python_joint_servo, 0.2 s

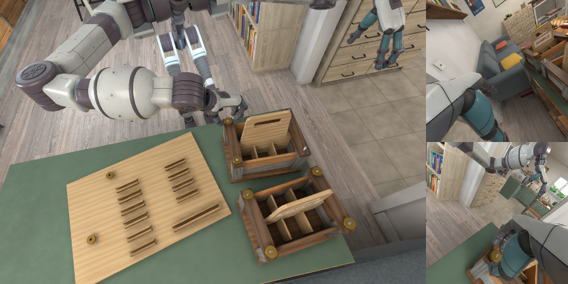R joints 129 41 -89 106 117 -60 -40, 668 5 917, 1 5 -100, -14 99 5, 40, tips 22 28 153, 33 88 154, 9 88 154. L joints 83 72 -13 110 72 -93 24, 679 498 1046, 0 1 -100, -100 -1 0, 119, tips 21 14 152, 30 -130 154, 6 -130 154. Torso joints 279. Camera 1088 -155 1523, -49 11 -86, 34 94 -7
right.servo_j([2.260, 0.720, -1.545, 1.846, 2.035, -1.043, -0.689])
right.gripper.move(0.040)
right.move_thumb(0.022, 0.028, 0.153)
right.move_index(0.033, 0.088, 0.154)
right.move_middle(0.009, 0.088, 0.154)
left.servo_j([1.449, 1.252, -0.235, 1.928, 1.248, -1.632, 0.413])
left.gripper.move(0.119)
left.move_thumb(0.021, 0.014, 0.152)
left.move_index(0.030, -0.130, 0.154)
left.move_middle(0.006, -0.130, 0.154)
torso.move(0.279)

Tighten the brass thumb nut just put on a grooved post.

right.servo_j([2.212, 0.625, -1.488, 1.700, 2.192, -1.298, -1.088])
right.gripper.move(0.036)
right.move_thumb(0.022, 0.031, 0.153)
right.move_index(0.033, 0.085, 0.154)
right.move_middle(0.009, 0.084, 0.154)
left.servo_j([1.448, 1.252, -0.233, 1.926, 1.250, -1.630, 0.412])
